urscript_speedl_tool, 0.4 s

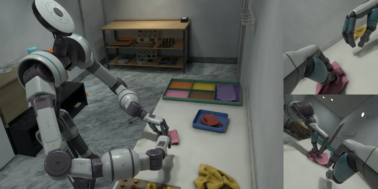R 69 962 1186, 24 81 54, 32 -59 74, 12, tips 22 42 153, 30 74 155, 6 74 154. L 64 982 1344, 37 92 -13, -87 39 30, 0, tips 22 -50 154, 31 -66 156, 6 -61 155. Base. Camera 1024, -3 45 89, 100 7 0

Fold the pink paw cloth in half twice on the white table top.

speedl(in_tool([-0.001, -0.002, -0.002, 0.00, 0.00, 0.00]), a=5) # right
rq_move(229) # right
set_thumb([0.000, 0.000, 0.000]) # right
set_index([0.000, 0.000, 0.000]) # right
set_middle([0.000, 0.000, 0.000]) # right
speedl(in_tool([0.003, 0.001, 0.000, 0.02, -0.03, -0.11]), a=5) # left
rq_move(255) # left
set_thumb([0.000, 0.000, 0.000]) # left
set_index([0.000, 0.000, 0.000]) # left
set_middle([0.000, 0.000, 0.000]) # left
set_base([0.000, 0.000, 0.000])
